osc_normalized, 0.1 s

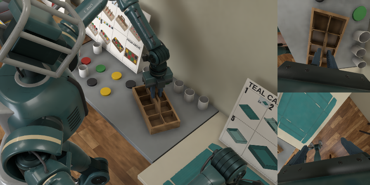R 500 -344 263, 0 0 -100, 0 -100 0, 110. L 422 225 97, 0 0 -100, 97 24 0, 20. Base. Camera 269 -727 1124, 6 68 -73, 100 -8 1

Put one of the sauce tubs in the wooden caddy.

[0.000, 0.000, 0.000, 0.000, 0.000, 0.000, -1.00, 0.000, -0.001, 0.048, 0.000, 0.000, 0.000, 0.64, 0.000, 0.000, 0.000]
